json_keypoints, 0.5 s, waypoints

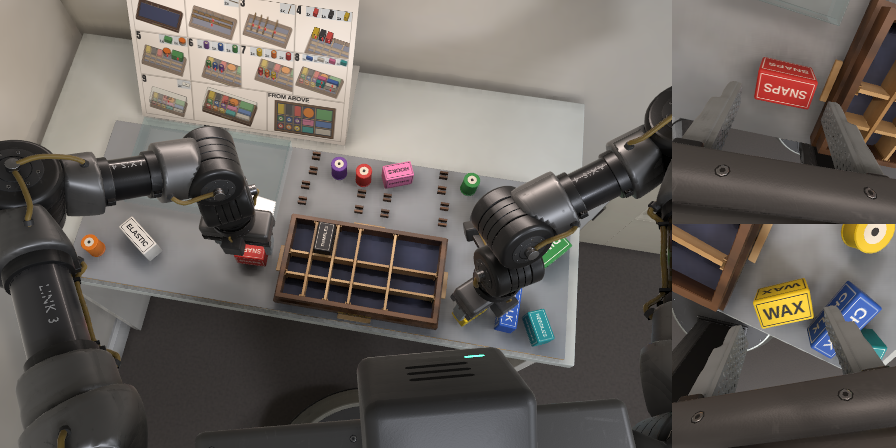R 333 -186 93, 0 0 -100, 48 -88 0, 66. L 467 199 83, 0 0 -100, -22 -98 0, 69. Base. Camera 103 57 1113, 35 -2 -93, -8 -100 -1
{"right": {"points": [332.8, -185.7, 212.7, 312.2, -148.1, 92.6, 353.3, -224.0, 92.8]}, "left": {"points": [467.4, 199.3, 203.3, 457.7, 155.1, 83.5, 477.1, 242.3, 83.0]}, "base": [0.0, 0.0, 0.000]}

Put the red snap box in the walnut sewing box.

{"right": {"points": [332.7, -185.8, 212.6, 312.2, -148.2, 92.5, 353.2, -224.2, 92.7]}, "left": {"points": [467.8, 199.6, 194.9, 458.5, 156.8, 75.1, 477.3, 241.3, 74.7]}, "base": [-0.1, 0.0, 0.000]}
